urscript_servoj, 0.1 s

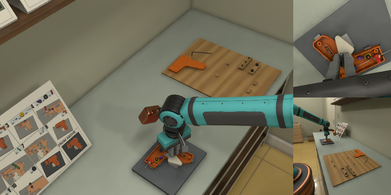R joints -36 -4 117 0 68 35, 487 305 44, -1 0 -100, -2 100 0, 11. Camera -65 717 1060, 60 -34 -73, -53 -85 -4
servoj([-0.6204, -0.0779, 2.0393, 0.0023, 1.1839, 0.6025])
rq_move(229)

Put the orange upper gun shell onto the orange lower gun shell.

servoj([-0.6194, -0.0832, 2.0261, 0.0023, 1.2022, 0.6014])
